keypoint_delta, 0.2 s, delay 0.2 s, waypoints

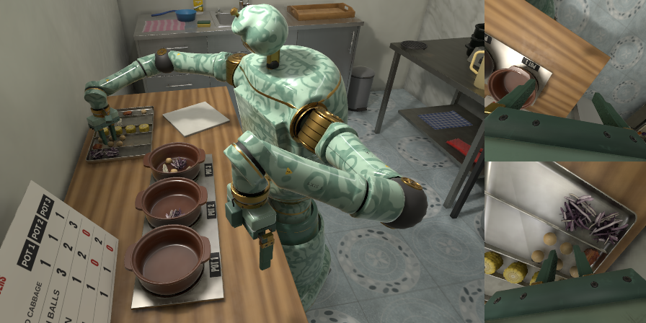R -555 757 1174, 0 100 0, -64 0 -77, 32. L 11 541 455, 0 100 0, 45 0 -89, 110. Base. Camera 794, -1 60 80, 100 1 0

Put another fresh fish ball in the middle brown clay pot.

R502508498503500503497500497 L500500500 B500500500
